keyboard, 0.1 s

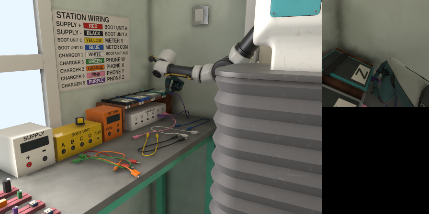R 46 247 1333, -16 97 16, 59 -3 81, 1, tips 16 35 106, 18 58 109, 7 45 63, -10 43 56, -22 42 51. Base. Camera 361, 0 23 97, 100 0 0

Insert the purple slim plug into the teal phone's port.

> r1 x1
